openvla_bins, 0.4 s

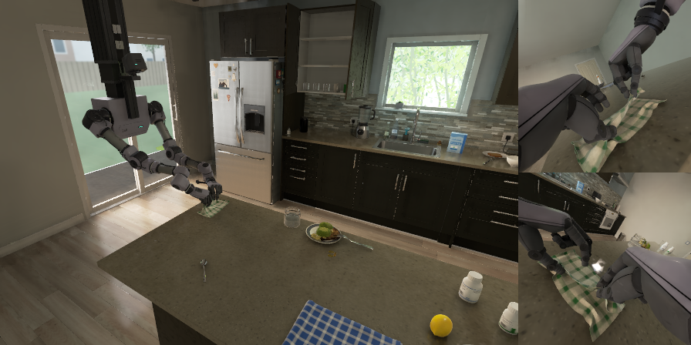R -313 189 1681, 20 83 52, 98 -18 -8, 0, tips 15 39 125, 21 52 126, 5 50 126, -12 43 56, -28 40 51. L -284 169 1758, 15 94 -32, -46 35 81, 36, tips 15 -21 125, 23 -73 125, 5 -72 125, -11 -41 66, -27 -37 60. Base. Camera 852, 0 -93 -37

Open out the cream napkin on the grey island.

128 128 128 128 128 128 1 128 128 128 128 128 128 128 128 128 128 128 128 128 128 128 128 128 130 128 128 128 81 128 124 128 128 131 128 128 130 128 128 128 128 128 128 128 128 128 128
